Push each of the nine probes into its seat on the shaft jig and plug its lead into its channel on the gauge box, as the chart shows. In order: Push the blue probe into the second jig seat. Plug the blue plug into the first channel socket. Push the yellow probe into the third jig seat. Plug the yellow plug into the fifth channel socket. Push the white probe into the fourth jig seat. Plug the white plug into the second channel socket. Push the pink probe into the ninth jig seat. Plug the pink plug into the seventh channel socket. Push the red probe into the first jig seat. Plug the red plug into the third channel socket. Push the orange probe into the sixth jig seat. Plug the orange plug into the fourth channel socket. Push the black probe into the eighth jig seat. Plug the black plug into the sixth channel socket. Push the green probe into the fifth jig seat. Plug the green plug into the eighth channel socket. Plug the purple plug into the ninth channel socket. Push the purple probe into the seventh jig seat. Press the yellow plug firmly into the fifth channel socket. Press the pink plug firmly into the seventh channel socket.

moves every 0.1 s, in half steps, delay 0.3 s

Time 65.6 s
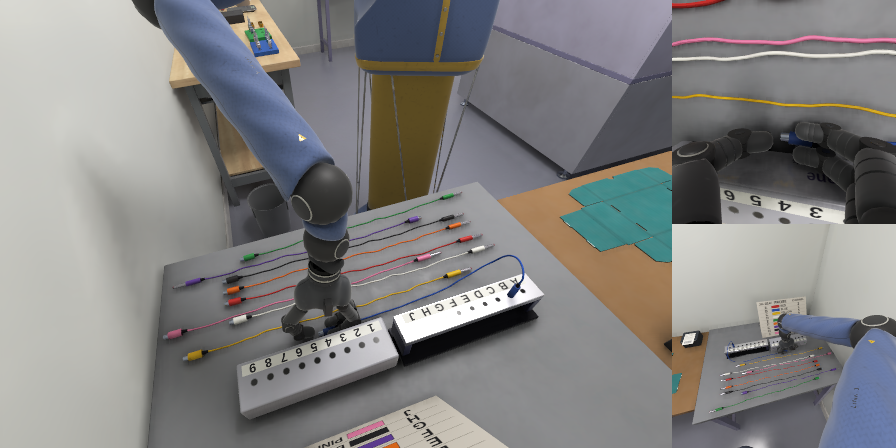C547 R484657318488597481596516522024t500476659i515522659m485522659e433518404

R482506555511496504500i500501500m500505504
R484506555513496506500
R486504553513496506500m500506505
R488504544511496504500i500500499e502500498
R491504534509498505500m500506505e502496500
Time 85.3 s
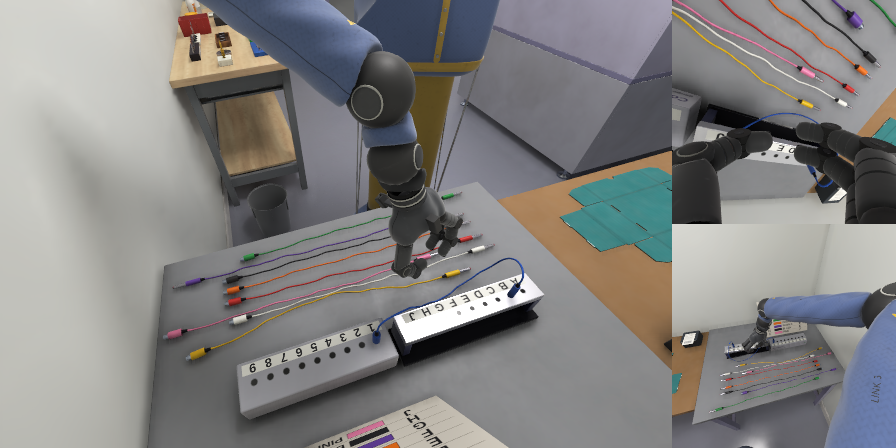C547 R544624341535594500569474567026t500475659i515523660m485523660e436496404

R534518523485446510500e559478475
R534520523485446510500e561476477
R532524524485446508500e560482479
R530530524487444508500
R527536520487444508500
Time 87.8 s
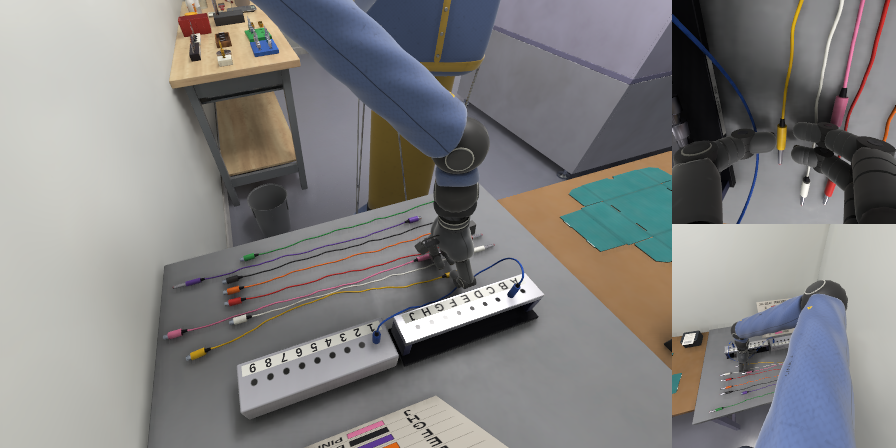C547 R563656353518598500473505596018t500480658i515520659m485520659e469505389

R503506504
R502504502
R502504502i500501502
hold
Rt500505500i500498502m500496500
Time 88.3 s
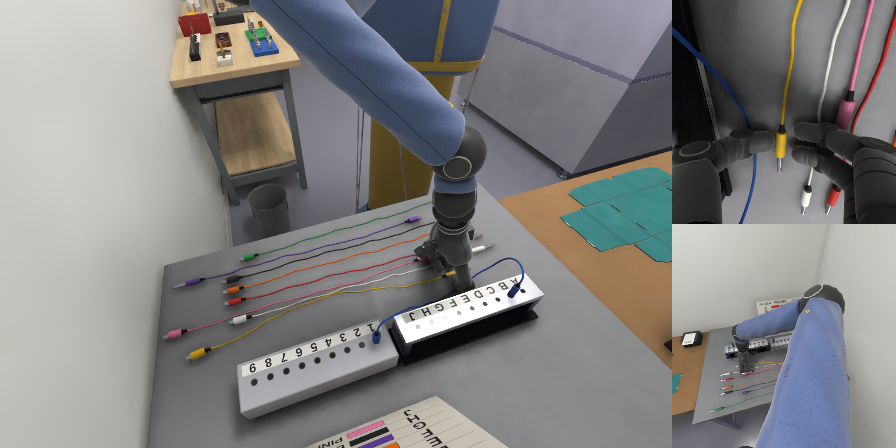C547 R563659353518598500473505596020t500478658i515520659m485520660e470507389

Ri500497502
Rt500505500m500495500
Rt500503500i500497501m500495500
Rt500503500i500497501m500495500
Rt500503500i500497502m500495500
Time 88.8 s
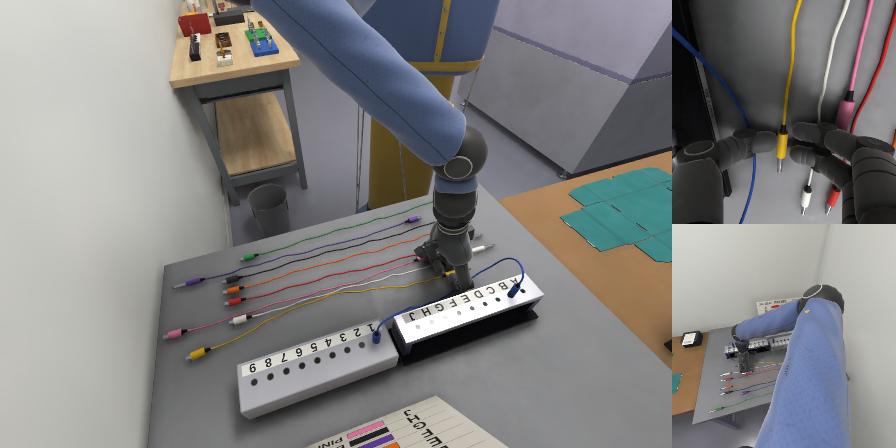C547 R563659353518598500473505596013t500482658i515518658m485517660e470507389

Rt500499500i500497502m500499500
Ri500497502m500501500
Rt500501499i500501501m500498499
Rt500504498i500501500m500497499
Ri500501500m500496499
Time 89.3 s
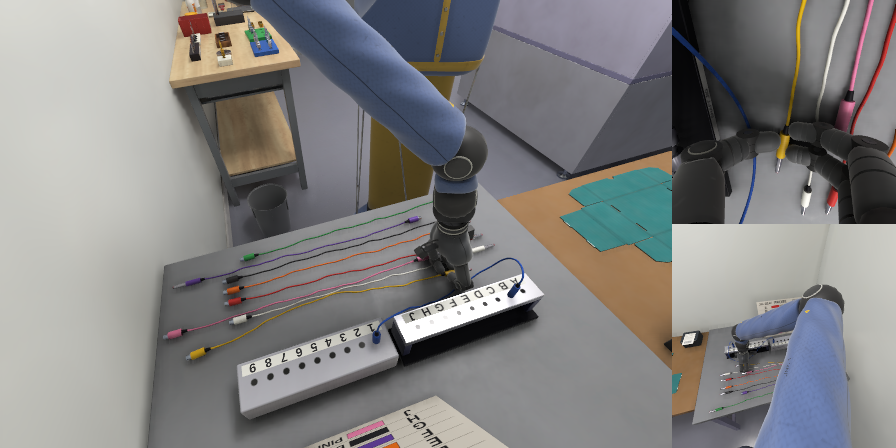C547 R563659353518598500473505596007t500484659i515514659m485513660e470507389

Ri500500501
hold
hold
R502498502
R502490500
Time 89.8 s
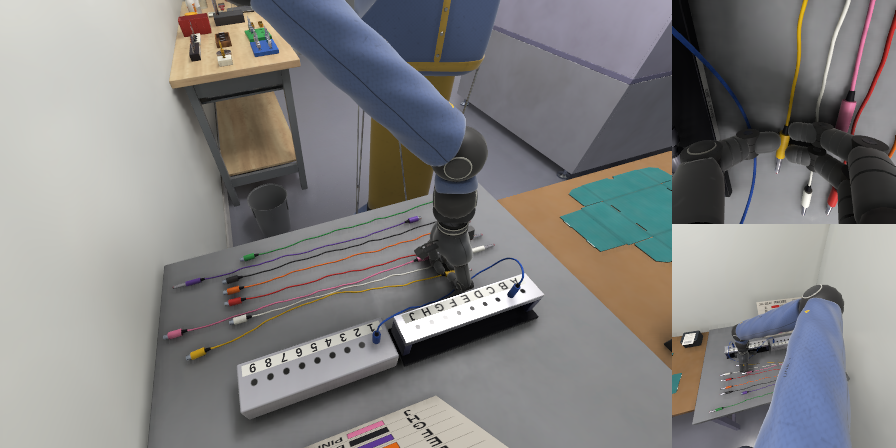C547 R563659353518598500473505596006t500485658i515514658m485512660e470507389

R502480502
R502468502
R504448499500504498500m500497499e487466506
R503430495501512496500e479458509
R503432495505530491500e456478515
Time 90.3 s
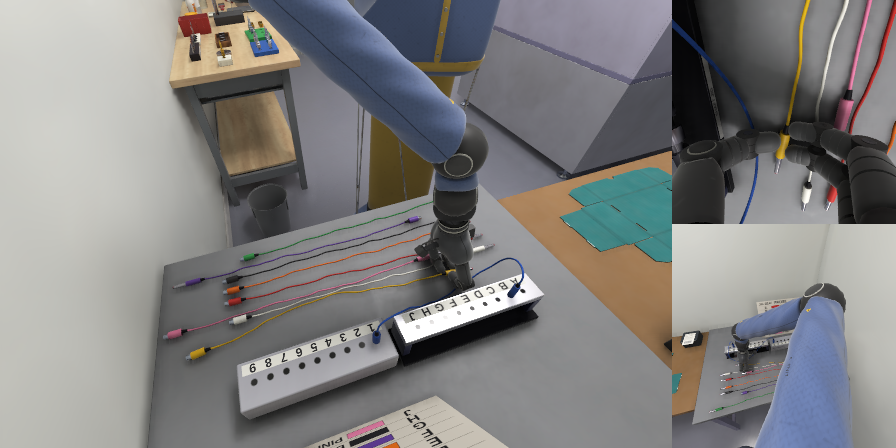C547 R563657353518598500473505596006t500485658i515514659m485512660e469506389

R503444491506546487500
R503460493509554482500m500497498
R505464491511556480500t500503499
R506466489511556480500t500504498i500498499
R509468491513554480500e441534523
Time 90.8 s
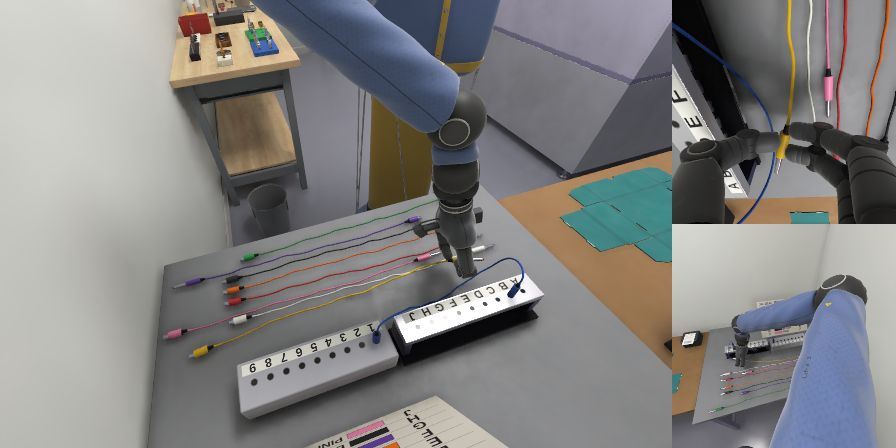C547 R564642351525597497498503600006t500485658i515514659m485512661e461499392

R508472489515552480500m500496498e445536522
R510474486517552477500e447542524
R510478486519552477500
R508474485519552477500
R508476487521550477500
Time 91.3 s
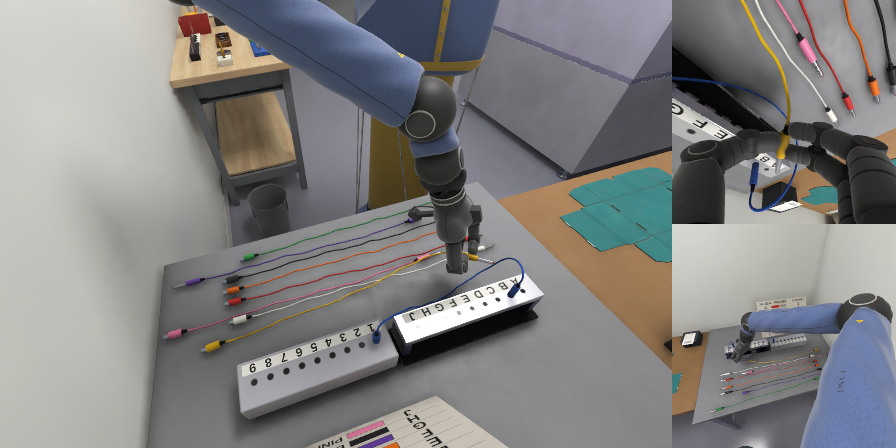C547 R566634348540591493545488588006t500485658i515514659m485512660e445507398

R510478486523550476500
R510480486523548476500e463548526
R510482486524548474500e467548525
R510480484526546474500e468552527
R510482484528546473500
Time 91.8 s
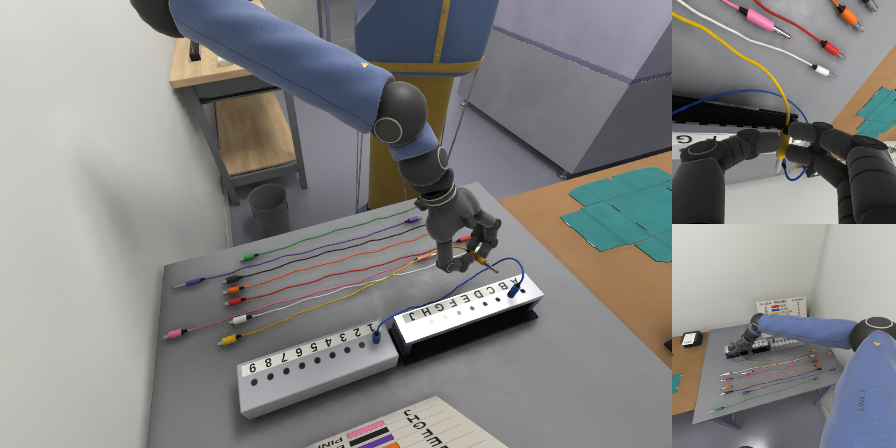C547 R568628344553584488574461555006t500485658i515514659m485512660e433519405

R510482484528544473500
R510482484530544473500
R510482484532542471500
R510484484532540471500e482554527
R510484484532538471500
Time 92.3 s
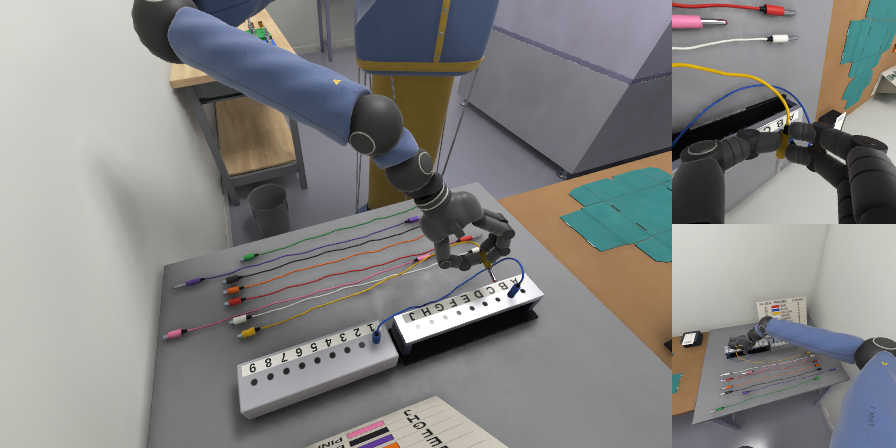C547 R570624339565574483576435509006t500485658i515514659m485512660e426532411

R512484484534538471500
R510484486536536470500
R510484484538536470500
R510484484538534470500
R512486484540532470500e499554522
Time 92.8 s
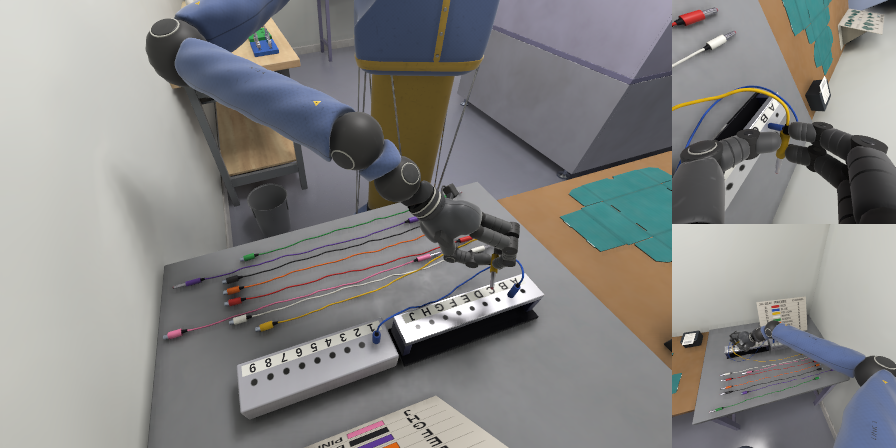C547 R572620334576562478552423462006t500485658i515514659m485512660e422546418

R512484484540530468500e501552522
R512484484540528468500
R510486484542528467500
R512486484544526467500
R512488484544524467500
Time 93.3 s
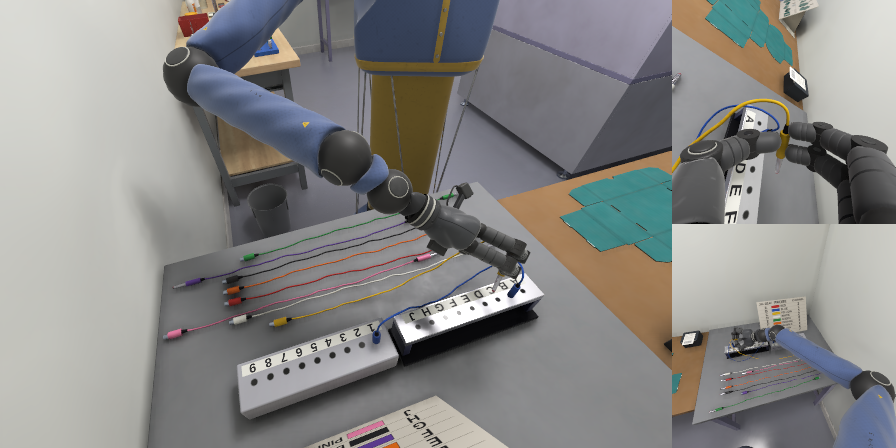C547 R574616330584548475515435426006t500485658i515514659m485512660e421560423

R512486484544522467500e517554520
R513488480544522467500e521552517
R515494476542520467500
R513522482529512477500
R509550491514506488500
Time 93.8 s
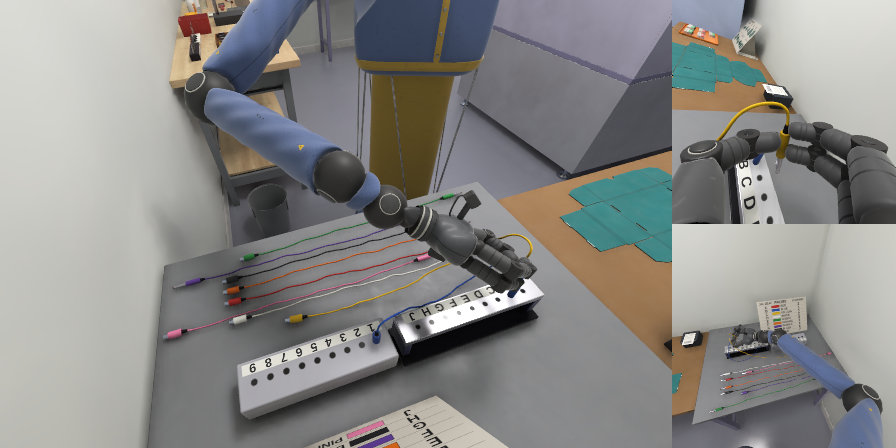C547 R576612325590533472482470406006t500485658i515514659m485512660e424574429

R504554497t500503499i500499500
R502544502m500497499
R501524506
R500510514e495502505
R497500519
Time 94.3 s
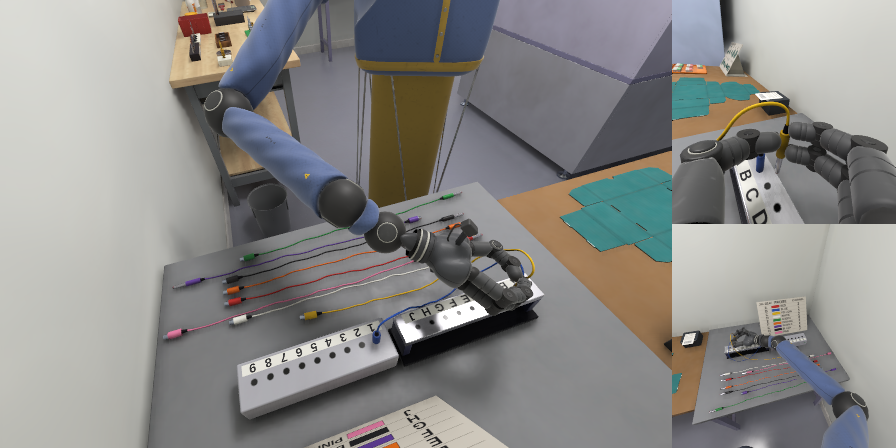C547 R578621321592526470472491404006t500485659i515514659m485512660e431586432

R497498519
R498500512
hold
hold
hold
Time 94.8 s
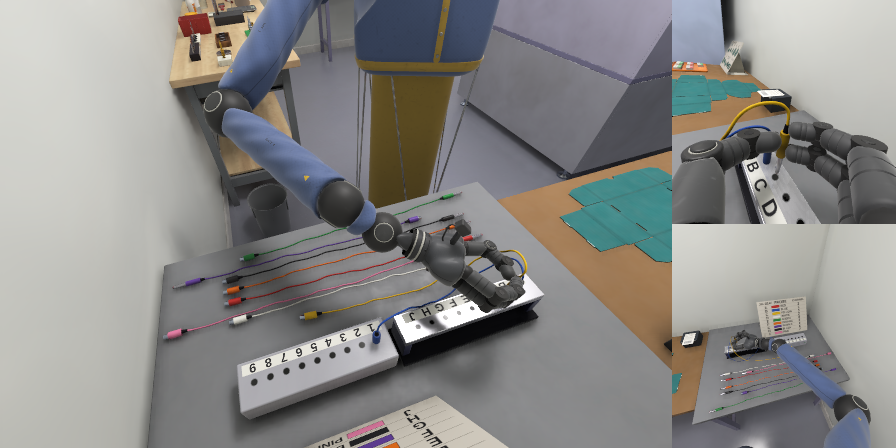C547 R577624325592526470472491405006t500485659i515514659m485513661e429587435

R504502501498498502500
R507506503496498503500
R507508503
R504508501
R502508500
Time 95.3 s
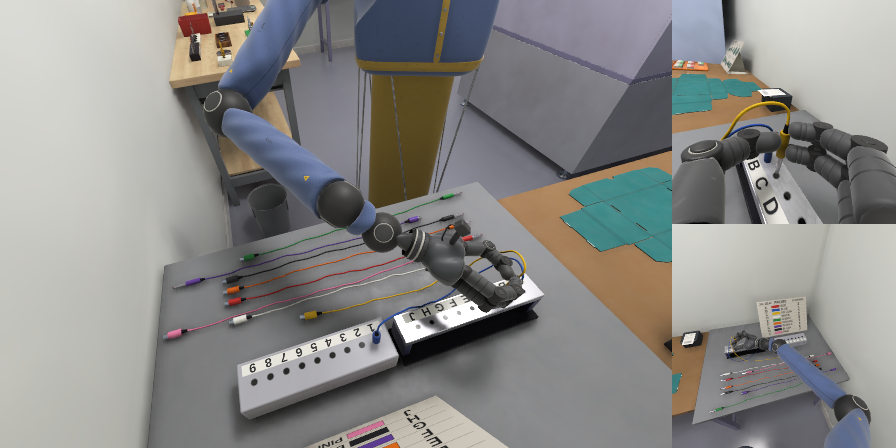C547 R577624325592526471472490404006t500485659i515514659m485513661e429587435

R502508502
R502506502
R502504502
hold
hold
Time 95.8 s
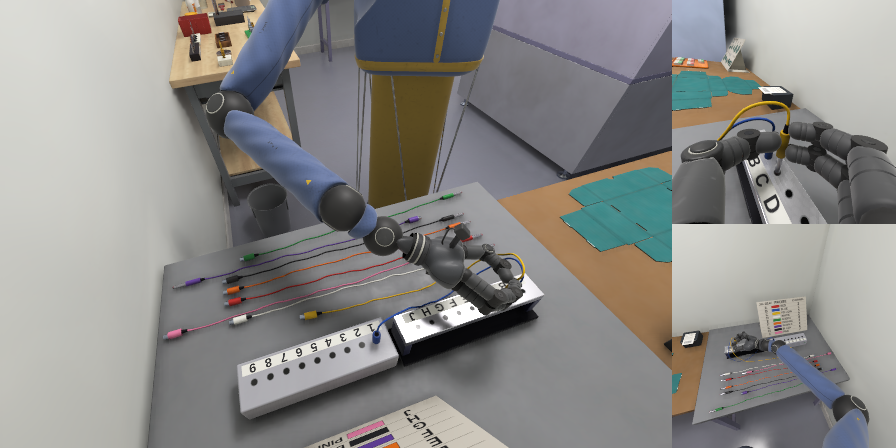C547 R578627325592526471473489404006t500485659i515514660m485513661e430588435

hold
R498498502t500504498i500498499m500495498
R496500503t500506496i500496498m500494496
R494502503
R494502503t500507496m500493496
R496502503
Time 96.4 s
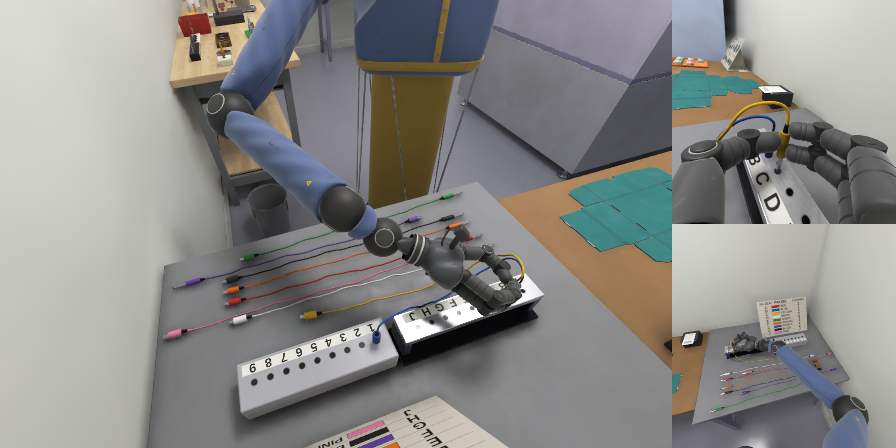C547 R578628325592526471473489404006t500485659i515514660m485513661e430589435

R498504502i500496498
R500506502t500509495i500495498m500492496
R500504502m500491495
R500502502
Ri500494497
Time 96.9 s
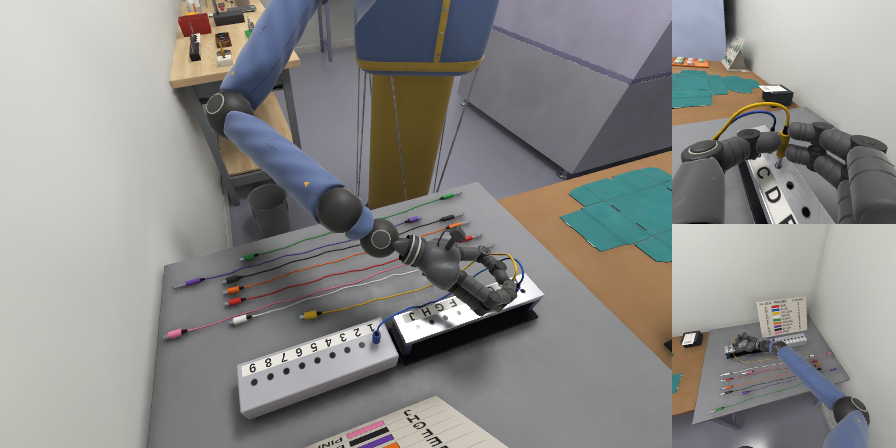C547 R576629325592526471473489404005t500485659i515513659m485512661e429589436

Rt500510494
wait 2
R502502500
hold
R502506500
R500512500
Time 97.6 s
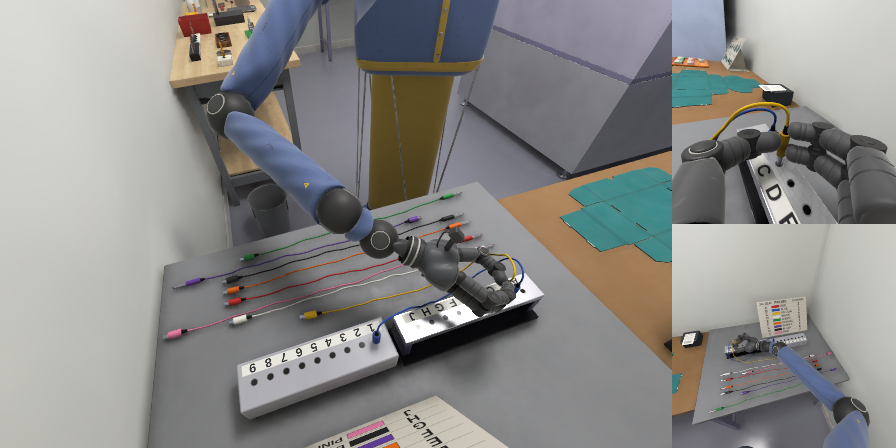C547 R576630325592526471473489404005t500486659i515513659m485512661e430589436

R500516502
R500516500
R500516500501500504500e501494496
R500520502501500508500
R500522502501500508500
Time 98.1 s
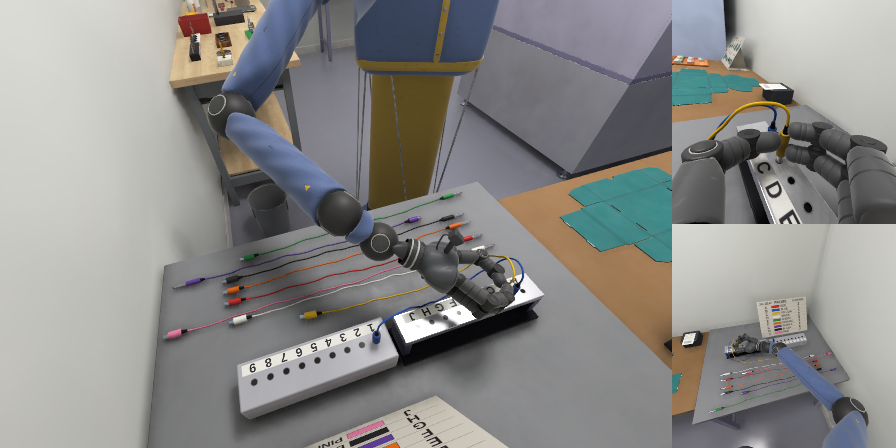C547 R576631325592526471473489404005t500486659i515513659m485512661e430590436

R500526502503500508500
R502522502
R502518502501500504500
hold
R500514502
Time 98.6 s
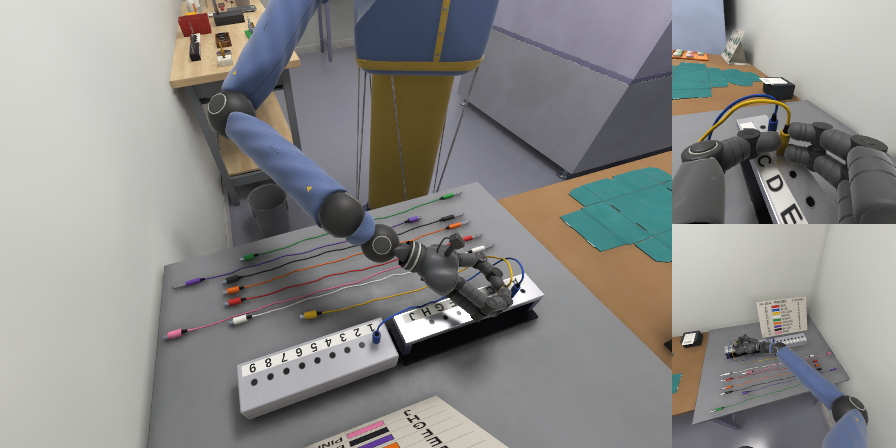C547 R576635325591530471473489404005t500485659i515514658m485512661e431589435

hold
hold
R502508502t500508495i500495499m500493496
R502504502t500501497i500501500m500500497
R504502501t500493499i500507502m500508499
R502500502t500490500i500510502m500511499
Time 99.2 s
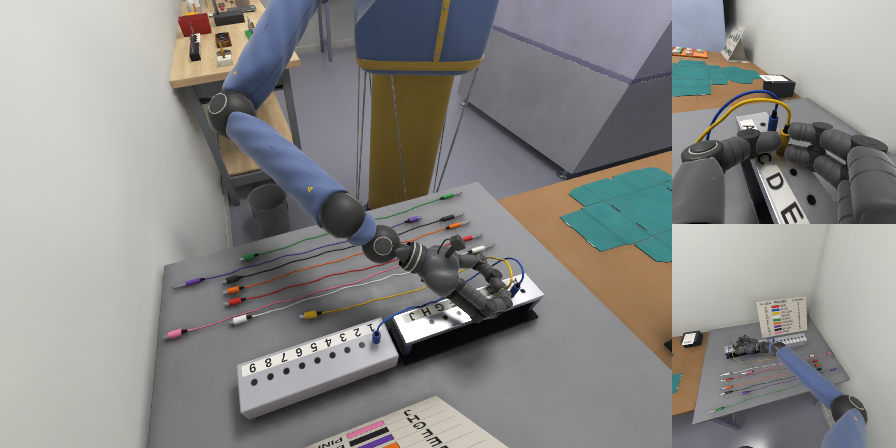C547 R577636325591531471473489404005t500485659i515514658m485512661e431589434

R501494506t500490501i500510502m500511501
R495486509t500495501i500505501m500506501
R486486512t500499500
R475488512
R468488513e472488514
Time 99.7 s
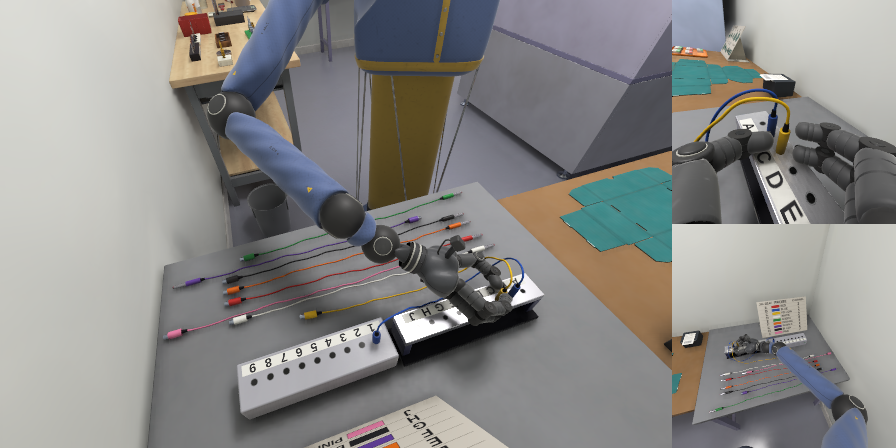C547 R576636325591531471473489404025t500475659i515523660m485522660e431589435

R464482514e468484515
R458462514e460476518
R456442517e456472519
R455438521e453470523
R457448525e455474525
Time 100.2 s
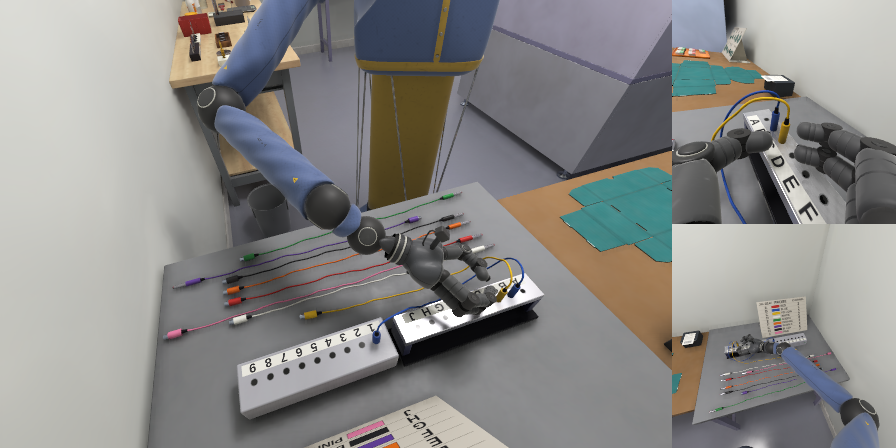C547 R568632328590531471473489404026t500475659i515524660m485523660e424586438

R472468518
hold
hold
hold
R481484505500500502500i500499500m500499500
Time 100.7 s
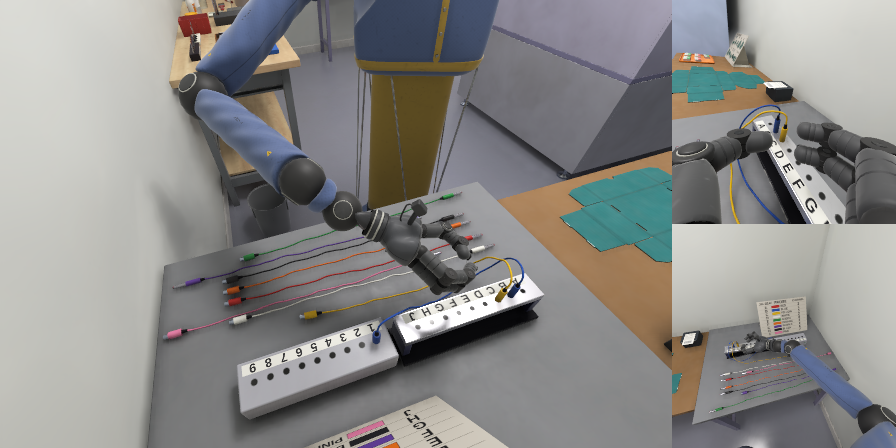C547 R558620333590531471473489404026t500475659i515524660m485523660e413580444

R455474507499498508500
R424480503498496529500
R409496502499492549500e460394474
R400510495501492559500e468382462
R400520491501492563500e485390454
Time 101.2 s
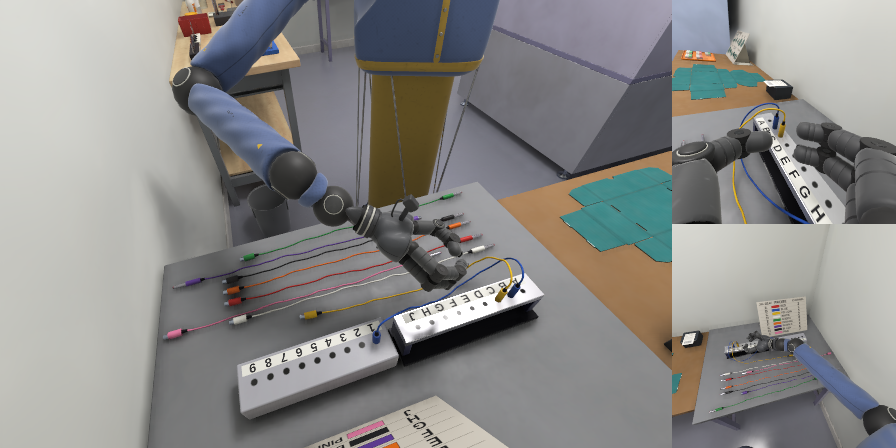C547 R551618333589535471474487404026t500475659i515523660m485523660e410577445

R398530491502490564500e497400452
R400530491502490564500e508404448
R400534493502490564500
R402536493502492564500
R402538493500492565500
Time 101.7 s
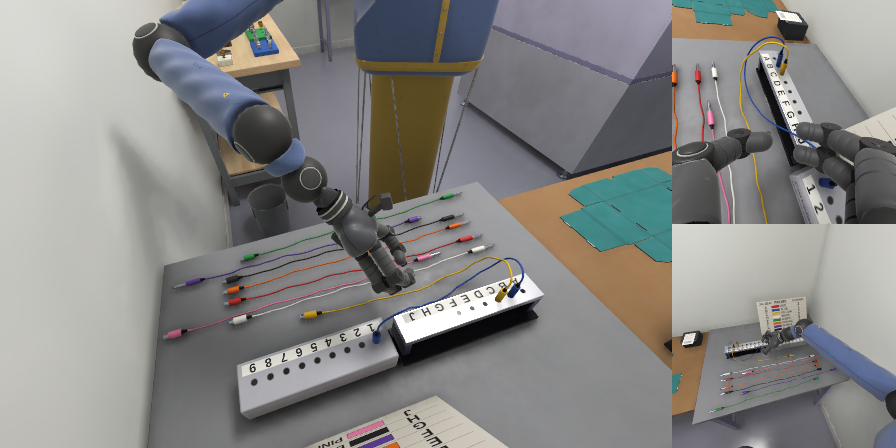C547 R525624332563574477490478403025t500475659i515523660m485523660e403551437

R404540492500492565500e546444441
R404546492500492565500e552450440
R408550492501492563500
R422554494501494548500
R441554497501496530500
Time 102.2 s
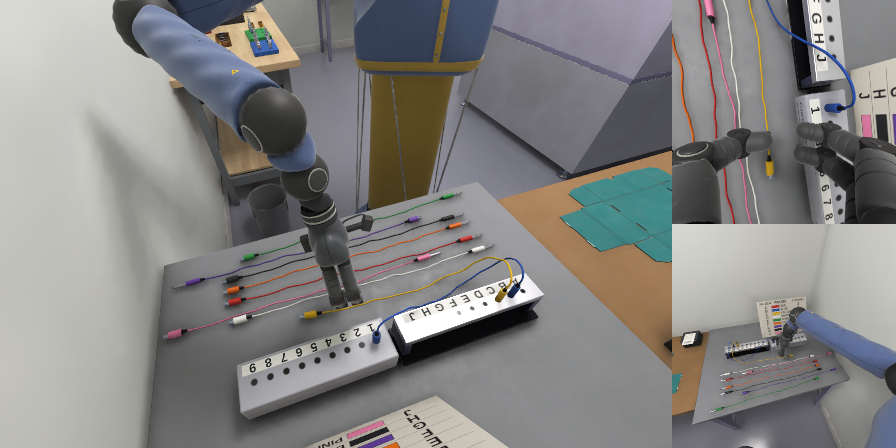C547 R498635330518596480510478403025t500475659i515523660m485523660e409534426

R462550500500498516500
R478538501
R492520501
R500506502
R504498501
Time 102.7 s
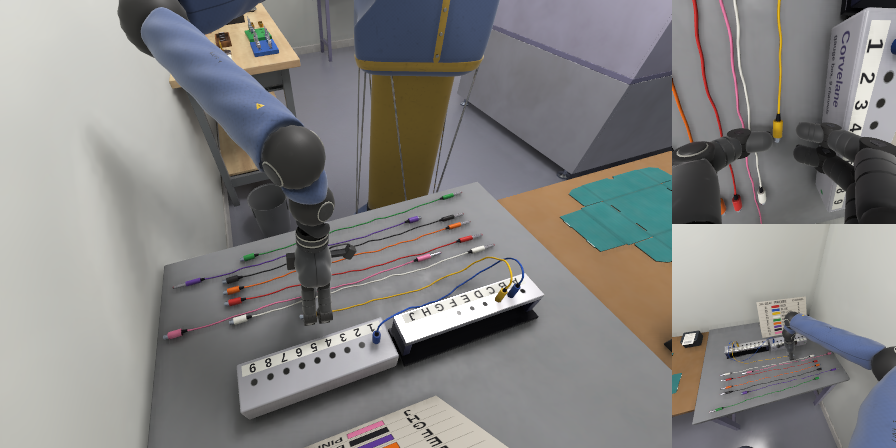C547 R480648329491598481520483403025t500475659i515523660m485523660e416532419

hold
hold
hold
R503504504
R501510506502502502500
R501516508
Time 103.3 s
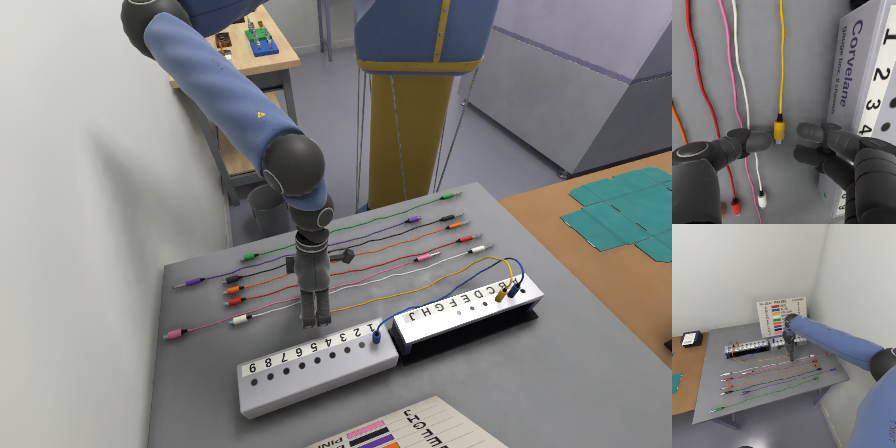C547 R479650329490598481520483404025t500475659i515523660m485523660e416534419

R501516508502500502500
R501518506
R503518504
R502516502e506508497
R502512500
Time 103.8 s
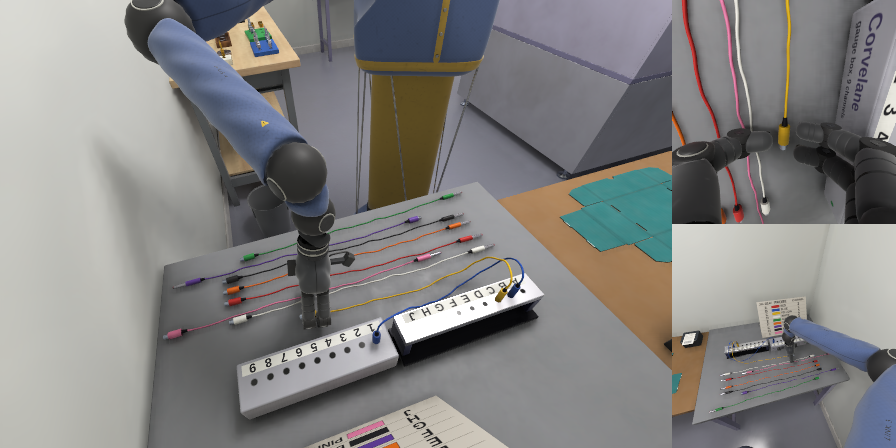C547 R479654330489598482519485403025t500475659i515523660m485523660e417535418

R502510500
R501512504
hold
R502502502500500500500
hold
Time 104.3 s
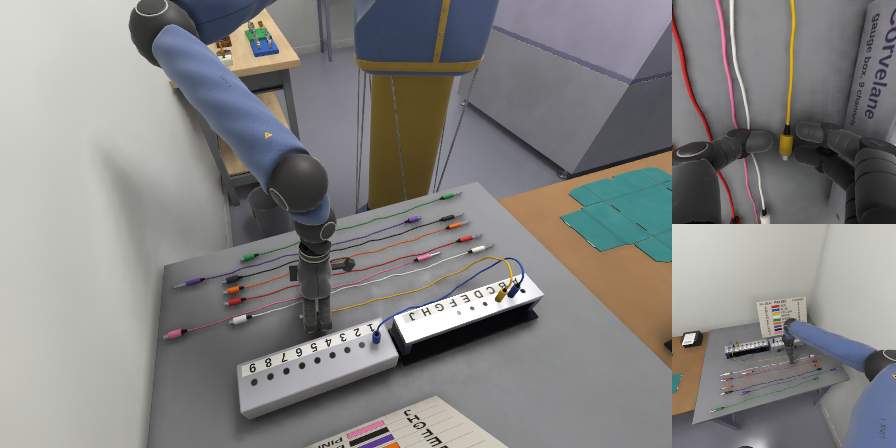C547 R479659330489598482519485403025t500476658i515523660m485523660e419537418

hold
Rt500501501i500498500m500498500
Rt500504501i500495500m500495500
Ri500495500m500495500
Rt500504500i500495500m500495500
Rt500504500i500495500m500495500
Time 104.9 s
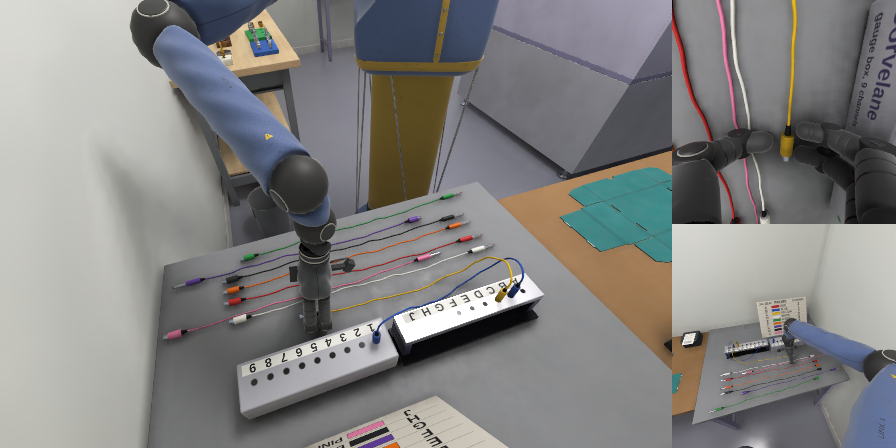C547 R479659330489598483520486403024t500476658i515523660m485522660e419538417

Ri500495500m500495500
Rt500504500i500495500m500495500
Rt500504500i500495500m500501500
Rt500499500i500495500
Rt500501499i500499499m500498499
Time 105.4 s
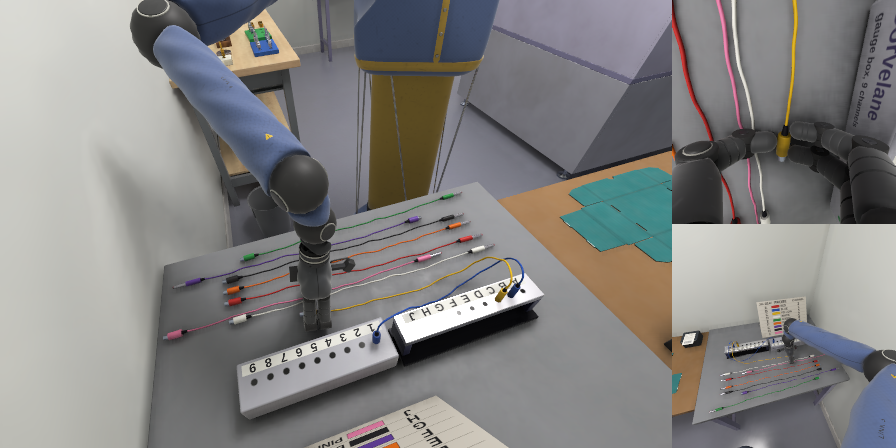C547 R479659330489598483520486403012t500481658i515515660m485515660e419538417

Rt500503498i500498498m500495498
Rt500504498i500498498m500494498
Rt500504499m500496499
Rt500503499i500498499
hold
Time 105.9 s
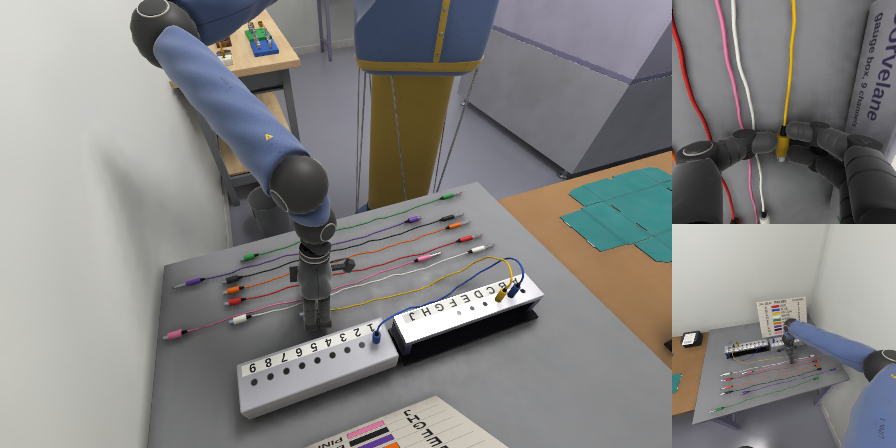C547 R479659330489598483519485403009t500482658i515511660m485514660e419538417

hold
R500496502
R502490502
R502480502
R502466502
R502446498500500498500
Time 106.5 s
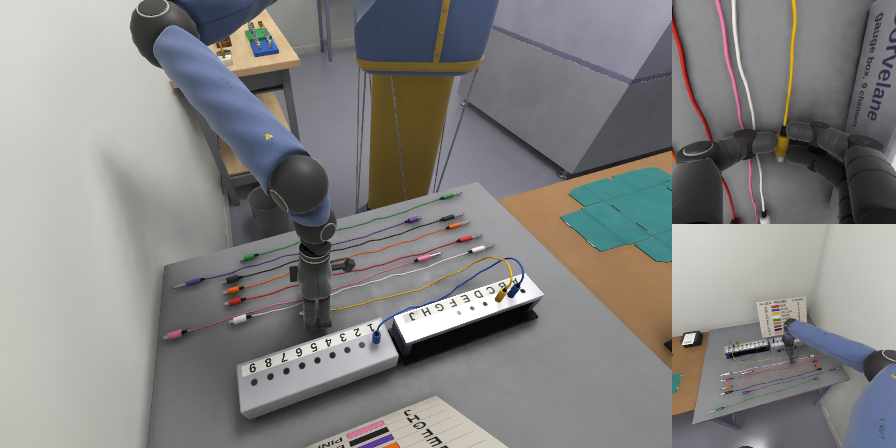C547 R479659330489598483520485403008t500482658i515511660m485513660e419538418

R505432491499502492500
R504428483498504476500e462474528
R504432475498506458500
R501440467498506446500
R503454465497506442500
